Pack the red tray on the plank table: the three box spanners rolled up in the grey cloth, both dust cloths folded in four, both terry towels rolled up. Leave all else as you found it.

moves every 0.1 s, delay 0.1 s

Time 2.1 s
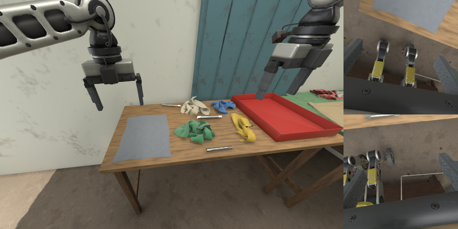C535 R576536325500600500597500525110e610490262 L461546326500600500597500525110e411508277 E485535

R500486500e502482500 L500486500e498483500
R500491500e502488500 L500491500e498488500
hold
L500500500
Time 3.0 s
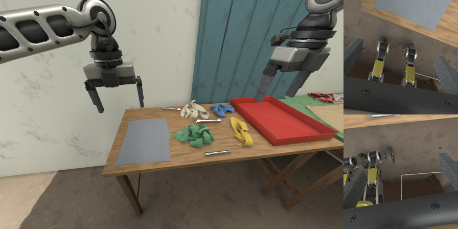C535 R576538325500600500597500525110e611491263 L461548326500600500597500525110e410509277 E485535

R500500500 E534556
E549581
E553588
E544572
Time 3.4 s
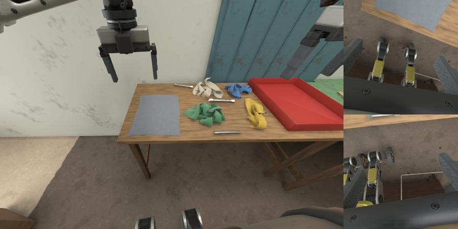C549 R589533316500600500599500511110e615486249 L475542333500600500599500512110e418504291 E493549

hold
hold
hold
hold
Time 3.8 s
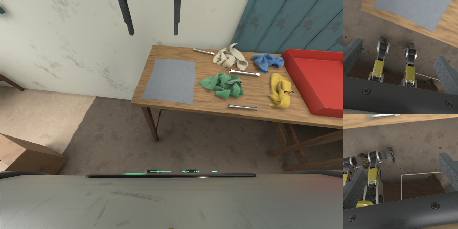C560 R598529308500600500600500499110e616482239 L488539339500600500600500500110e426500304 E500560

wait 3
B504500500
B514500500
B526500500
B531500500
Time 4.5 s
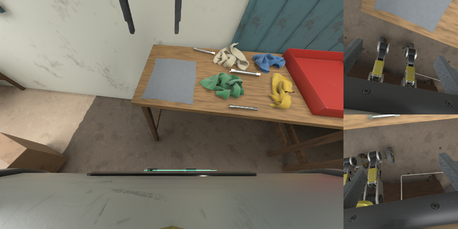C560 R599529308500600500600500499110e616482239 L488538339500600500600500499110e427500305 E500560

B524500499
B510500497
B503500490
B505500480
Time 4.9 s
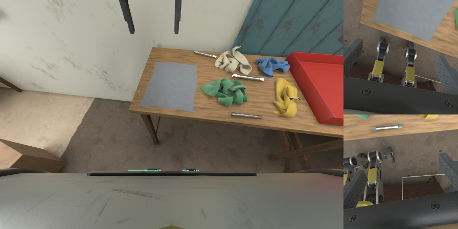C560 R599530308500600500600500499110e616482238 L488539339500600500600500500110e427500303 E500560

B512500468
R501501502 B517499456
L501500501 B521499446
R501500499 B524499438
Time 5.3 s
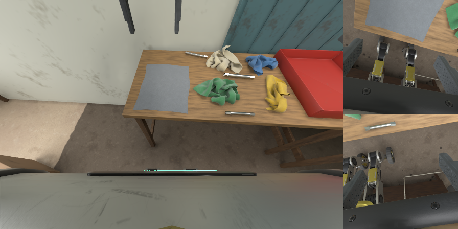C560 R599529308500600500600500499110e616482238 L488539339500600500600500499110e427500304 E500560

R501501500 L501500500 B527498431
B529498426
R501500500 B530498422
L501500500 B531498421
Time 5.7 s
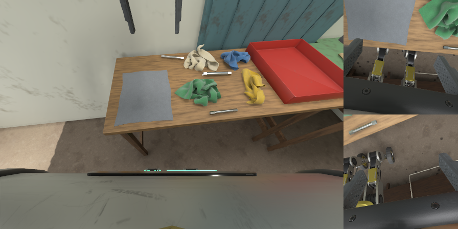C560 R599529308500600500600500499110e617482238 L488539339500600500600500499110e427500304 E500560

R500499499 B531498421
B530498422
B528498426
B526498431
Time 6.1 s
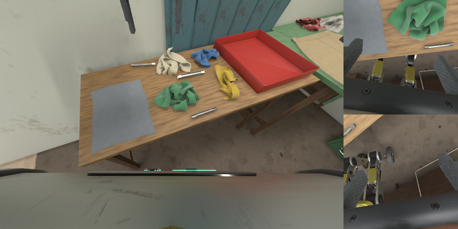C560 R599529308500600500600500499110e617482236 L488539339500600500600500499110e430500308 E500560

R500500500 B524498439
B520499447
B516499457
R499500500 L499499499 B512500468
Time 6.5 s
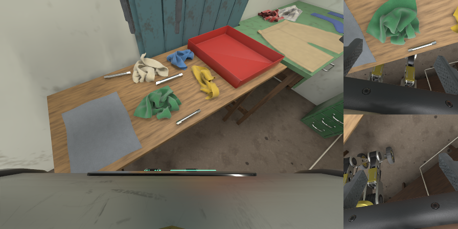C560 R599529308499600500600501499110e616482238 L488539339500600500600500499110e427500304 E500560

B508500479
L498500500
R499499500
L499500499
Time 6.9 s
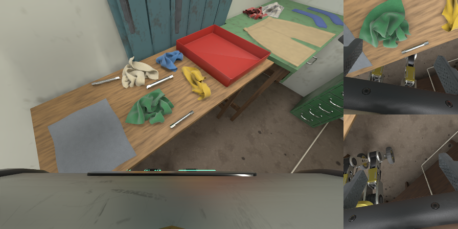C560 R599530308500600500600500499110e616482238 L488539339500600500600500499110e427500304 E500560

hold
hold
hold
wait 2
R502502499
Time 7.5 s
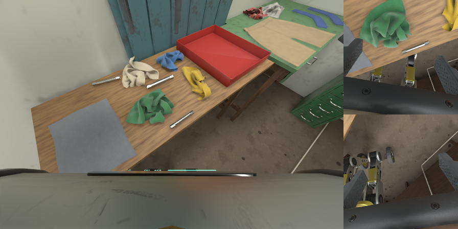C560 R599529308500600500600500499110e616482238 L488539339500600500600500499110e426500304 E500560

R504504498500500501500
R507508497500499503500
R509512496500499504500
R510516495501498505500
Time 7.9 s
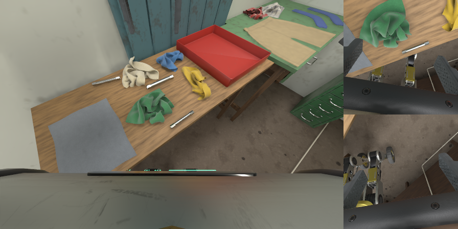C560 R600531307498600500600502499110e618484237 L488539339500600500600500499110e427500304 E500560

R510521495501497506500e512523492
R508526495500495507500e512525493
R505530496500494508500e514533495
R500534497500492509500
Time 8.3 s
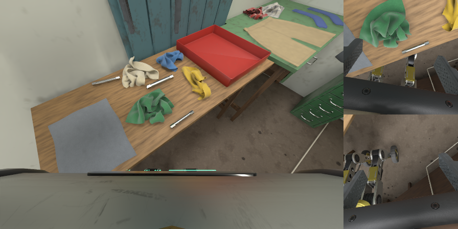C560 R604540305489599501599511504110e623494234 L488539339500600500600500499110e426500304 E500560

R494538499501489510500e512541502
R486540502501487511500e510545506
R477541506501484511500e507546514
R468541508502481510500e504547519
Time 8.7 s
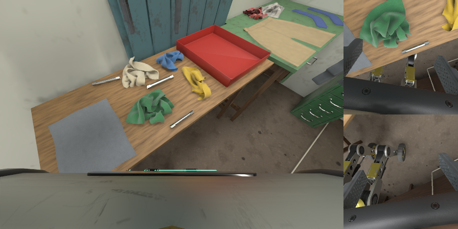C560 R603553305476597500596524517110e628512235 L488539339500600500600500499110e426500304 E500560

R459538510503478509500e500549526
R450534512504475509500e495544531
R442529515506472508500e490539538
R437525513507470506500e485535542
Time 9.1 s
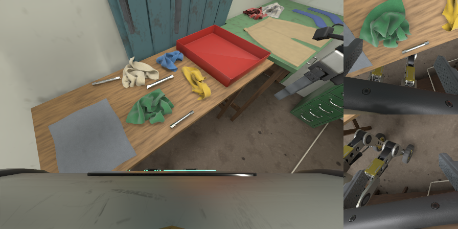C560 R588570308463593493582536544110e628531245 L488539339500600500600500499110e426500304 E500560

R435518511508468504500e480527547
R434513508509467503500e476518549
R436508505510467501500e473512548
R438505502511467499500e470506547
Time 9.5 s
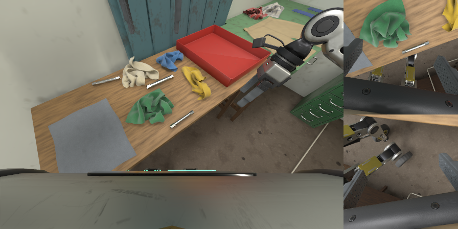C560 R558580314461591484545534583110e620543265 L488539339500600500600500499110e426500304 E500560

R442503499511467498500e468501545
R448501497511468496500e467495542
R455500495511469495500e467489538
R461500494511471494500e469485533
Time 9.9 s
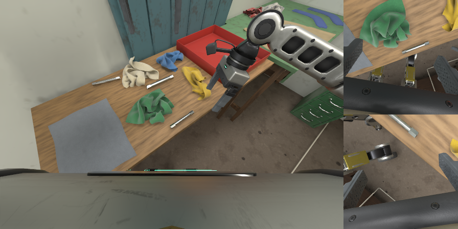C560 R533582314473595482500519598110e607544285 L488539339500600500600500499110e427500304 E500560

R466500494511474494500e470485528
R472500494510476493500e471484524
R478500494509479493500e475485519
R483501495508483494500e478484515
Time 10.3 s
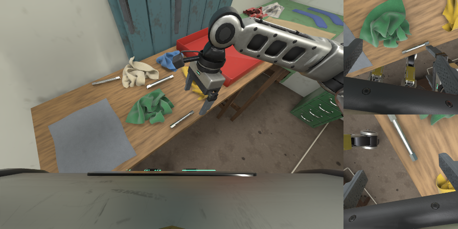C560 R519582312487598489466506594110e593538298 L488539339500600500600500499110e427500304 E500560

R488501497507486495500e482487511
R491500498505489496500e486490508
R494500498503492497500e491495505
R497500499502496498500e494496503
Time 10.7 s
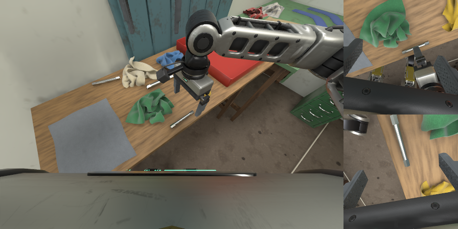C560 R513582310498600498444501583110e585532303 L488539339500600500600500499110e427500304 E500560

hold
hold
R500501500500500500496 L498501501500499500496
R500503500 L489505504500493500500
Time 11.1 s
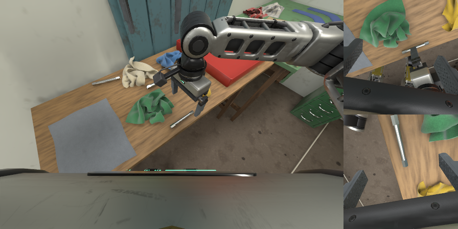C560 R512582310500600500440500580110e583531304 L488539339500600500600500499110e427500304 E500560

R500506500500500500495 L479510508500487500495
R500508500 L473514510500484500500
R500508500500500500496 L473514511500483500495
R500507500 L474514511500482500500
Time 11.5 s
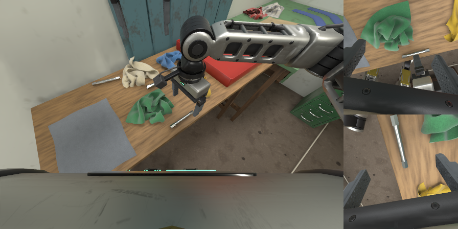C560 R512584310500600500440500580101e583532303 L482541341500600500599500512102e421502303 E500560

R500507500500500500496 L474514510500483500496
R500508500 L473514510500483500500
R500508500500500501496 L474514510500483500496
R500507500 L474515510500483500500
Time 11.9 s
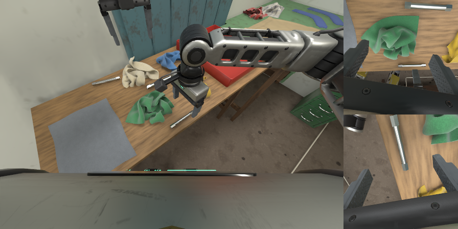C560 R512588310500600500440500580093e583534303 L469548346500600500592500540093e414506301 E500560

R500507500500500500495 L475515510500483500496
R500507500 L474515510500483500500
R500507500500500500496 L474515510500483500495
R500507500 L475516510500483501500
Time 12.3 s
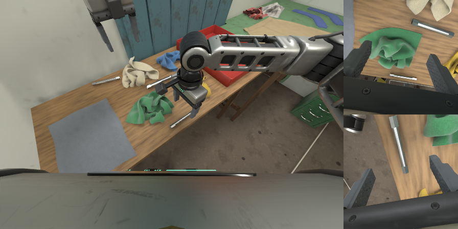C560 R512591310500600500440500580084e584536303 L458555350500600500579500562085e408509299 E500560

R500508500500500500496 L475516510500483501496
R500508500 L476517510500484500500
R500507500499500500496 L475517510500484500496
R500507500 L475517509501483500500
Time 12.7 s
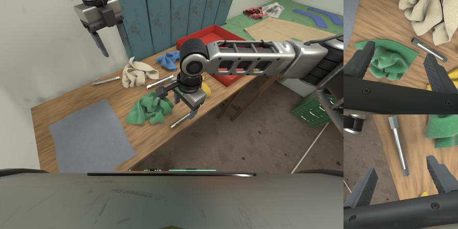C560 R511594310500600500440500580076e583537303 L447562355500600500561500579076e404513298 E500560

R500508500500500500495 L476517509501483500496
R500508500 L476518509500483500500e495504497
R500507500500500500496 L476519510500483500495
R500507500 L477519510500483500500
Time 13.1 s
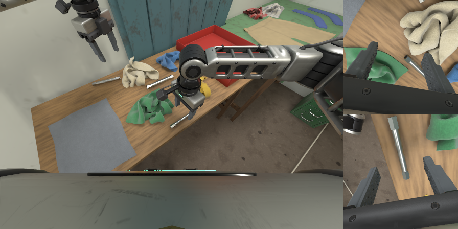C560 R512597310500600500440500580067e583539302 L437569359500600500539500592068e401516296 E500560

R500507500500500500496 L477520509500483500496
R500507500 L478520508500483500500
R500507500500500500496 L478520508500483501496
R500508500 L479522508501484501500
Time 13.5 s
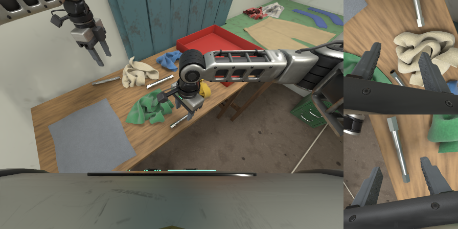C560 R512600310500600500440500580059e583541302 L427577362500600499515500599059e400519296 E500560

R500508500500500500495 L480523508501484500496
R500508500 L480524508500483500500
R500507500500500500496 L482524508500483500495
R500507500 L484525507500483500500
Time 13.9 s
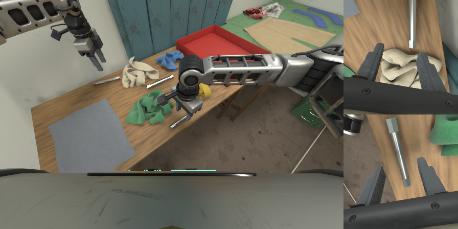C560 R512603310500600500440500580050e583542302 L418587366500600500490500599051e401524297 E500560

R500507500 L484526506500484500500
R500507500 L486527505501488500500
R500508500 L489528505501493500500
R500508500 L492529503
